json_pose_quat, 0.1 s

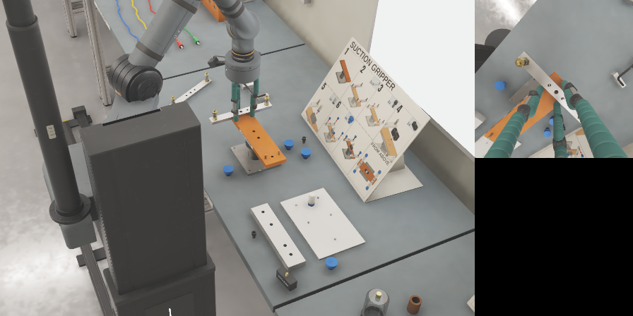R 288 -405 106, 0 0 -100, 100 0 0, 46. Base. Camera -1055 227 1273, 67 -31 -67, -41 -91 0
{"arm": {"position": [0.288, -0.405, 0.106], "rotation": [0.002, 0.706, 0.708, 0.002], "gripper": 0.046}, "base": [0.000, 0.000, 0.000]}

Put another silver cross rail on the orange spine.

{"arm": {"position": [0.289, -0.405, 0.121]}}
